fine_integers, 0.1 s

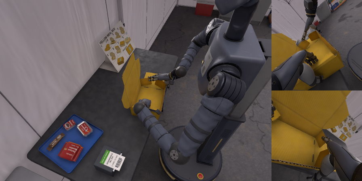R 336 -185 815, 7 -2 -100, 96 -28 7, 96, tips -4 -10 120, 27 145 95, 5 161 91, -18 145 97, -38 124 85. L 394 55 813, 0 -12 -99, 3 99 -12, 51, tips 15 -15 124, 21 -81 126, 4 -81 125, -12 -80 121, -28 -77 110. Base. Camera 272 733 1759, 19 -65 -73, -97 -25 -3
33594,-18508,81455,24654,18519,724,9600,-413,-985,12044,2673,14507,9530,480,16125,9137,-1800,14479,9711,-3833,12363,8461,39392,5502,81349,503,31304,-1880,5132,1516,-1502,12417,2074,-8136,12557,382,-8132,12510,-1210,-7951,12116,-2785,-7740,10962,0,0,0

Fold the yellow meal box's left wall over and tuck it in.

33618,-18529,81428,24671,18558,677,9600,-420,-974,12051,2675,14539,9457,-251,15718,9692,-1806,14472,9718,-3842,12364,8458,39423,5498,81267,527,31307,-1850,3684,1439,-2121,12350,2085,-7733,12543,394,-7770,12460,-1220,-8017,12141,-2770,-7807,10963,-4,0,3
